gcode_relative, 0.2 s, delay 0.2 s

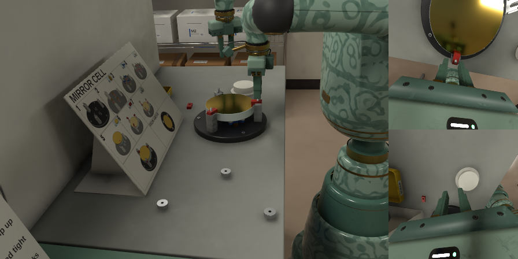R 403 -317 150, 0 0 -100, -98 -20 0, 23. L 347 -24 116, 0 0 -100, -26 -97 0, 24. Base. Camera 554 1042 587, -1 -88 -48, -100 5 -8

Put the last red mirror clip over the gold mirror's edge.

T1 G91 G1 X40.7 Y29.6 Z-20.5 A-0.3 B-0.1 C-6.5 S29.2
T2 G91 G1 X6.2 Y55.2 Z3.8
